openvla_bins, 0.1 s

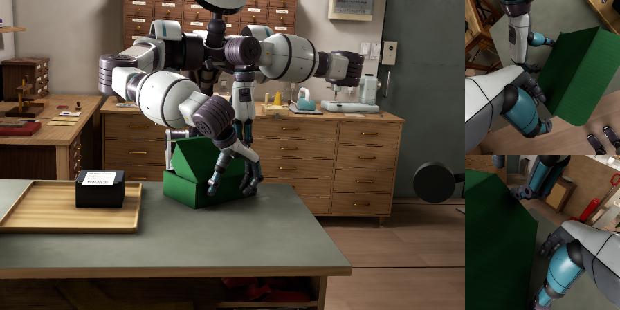R 4 91 1488, -19 90 39, 88 -3 48, 85, tips 14 -14 150, 30 91 155, 6 92 155. L 17 -63 1611, -6 66 75, -19 -74 64, 40, tips 21 -28 153, 29 -88 154, 6 -89 155. Base. Camera 1361, 6 -97 -24

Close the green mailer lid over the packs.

127 128 128 129 130 128 184 128 128 128 128 128 128 128 128 128 128 128 128 128 128 127 87 128 128 128 128 128 128 128 128 128 128 128 128
